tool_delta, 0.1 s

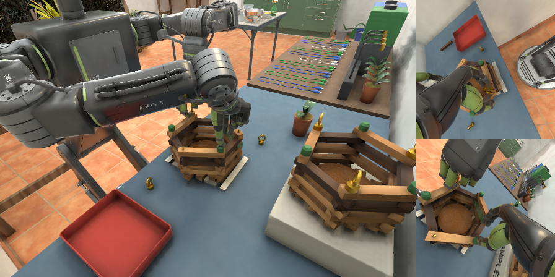R 32 335 437, 0 100 -2, 39 2 92, 34, tips 15 22 124, 23 71 125, 7 71 126, -10 40 66, -22 39 60. L -60 330 584, 13 94 32, 38 -34 86, 41, tips 15 -19 124, 24 -74 125, 7 -75 125, -10 -40 66, -21 -39 59. Base. Camera 482, -2 62 78, 100 3 0

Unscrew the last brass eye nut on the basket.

R501499508499501500501t502500500i500500500m500500500r500500500l500500499 L500500501500481553492t500496500i500505500m500504500r500500500l500500500 B500500500
